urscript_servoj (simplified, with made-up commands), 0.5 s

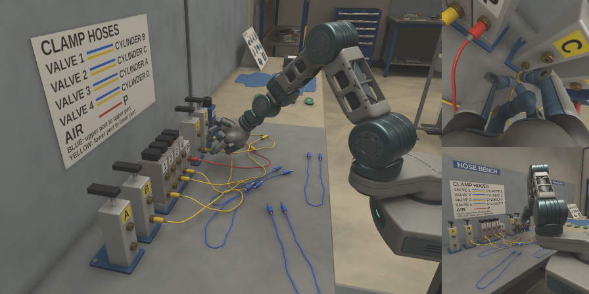R joints -28 68 34 113 -21 -5 64, 680 -157 59, 68 -10 -72, -14 -99 1, 3, tips 0 -11 157, 24 0 158, 0 11 158, 23 0 99. Torso joints 575. Base. Camera 407 831 606, 22 -86 -46, -97 -24 -1
servoj([-0.4911, 1.1806, 0.5926, 1.9684, -0.3665, -0.0956, 1.1135])
rq_move(250)
set_thumb([0.000, -0.011, 0.157])
set_index([0.024, 0.000, 0.158])
set_middle([0.000, 0.011, 0.158])
set_ring([0.023, 0.000, 0.099])
set_torso([0.575])
set_base([0.000, 0.000, 0.0000])

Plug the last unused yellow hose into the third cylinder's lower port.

servoj([-0.4875, 1.1690, 0.6005, 1.9522, -0.3612, -0.0898, 1.1227])
rq_move(255)
set_thumb([0.000, -0.004, 0.153])
set_index([0.025, 0.000, 0.158])
set_middle([0.000, 0.000, 0.153])
